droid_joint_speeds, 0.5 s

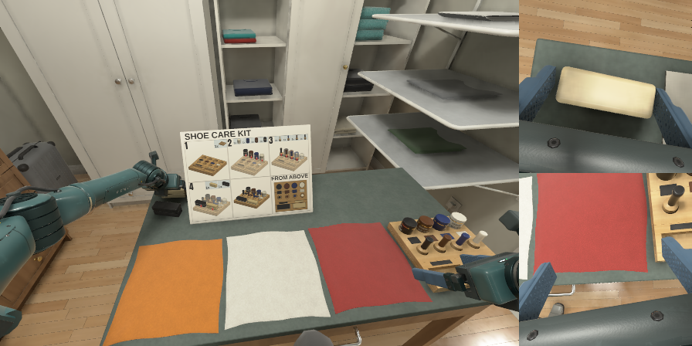R joints 54 86 -73 129 -120 41 -154, 422 -293 1015, 55 27 -79, 45 -89 0, 110. L joints 60 43 -79 45 -117 34 -152, 660 467 876, 58 15 -80, 25 -97 0, 98. Torso joints 497. Base. Head 12 38. Camera 114 18 1437, 77 16 -62, 21 -98 0

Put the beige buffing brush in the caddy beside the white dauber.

[0.00, 0.00, 0.00, 0.00, 0.00, 0.00, 0.00, 0.00, 0.00, 0.00, 0.00, 0.00, 0.00, 0.00, 0.00, 0.22, 0.000, 0.000, 0.000, 0.000, 0.00, 0.00]
